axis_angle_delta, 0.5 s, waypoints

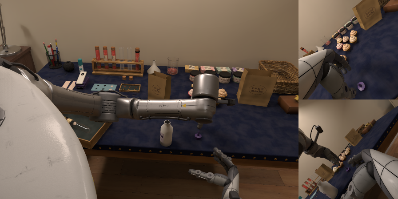R 549 21 71, 4 99 -11, 100 -4 0, 104, tips 9 -10 133, 25 112 135, 6 113 135, -11 113 131. L 688 153 89, 0 0 -100, -77 -63 0, 49, tips 13 -18 134, 25 -84 136, 6 -83 136, -11 -84 131. Camera 78 -228 631, 56 62 -55, 75 -66 2

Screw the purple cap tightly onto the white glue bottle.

right position: 0.0 0.0 0.1; rotation: -0.99 0.15 0.07 0.1; thumb: 0.0 0.0 0.0; index: 0.0 0.0 0.0; middle: 0.0 0.0 0.0
left position: -0.1 -0.6 -1.2; rotation: 0.01 -0.04 1.00 0.8; gripper: 4.9; thumb: 0.0 0.0 0.0; index: 0.0 0.0 0.0; middle: 0.0 0.1 0.0; ring: 0.0 0.0 0.0
